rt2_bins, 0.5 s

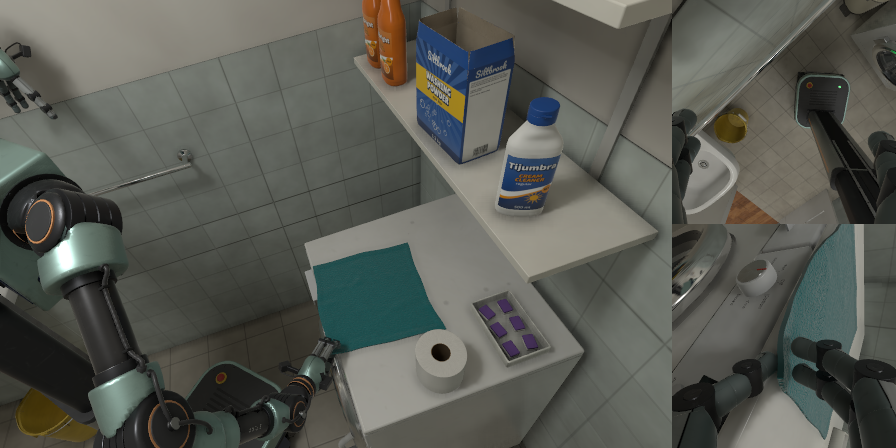R 246 -482 18, 83 10 -54, 54 6 84, 10, tips 0 -13 145, 12 14 147, -12 14 147. L 313 326 547, 0 0 -100, 0 -100 0, 126, tips 0 75 145, 12 -74 147, -12 -74 147. Camera -61 -830 954, 54 42 -73, 47 -87 -16

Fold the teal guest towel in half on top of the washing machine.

0 128 128 128 128 128 128 255 128 135 128 128 121 128 128 121 128 128 128 128 128 128 128 0 128 128 128 128 128 128 128 128 128
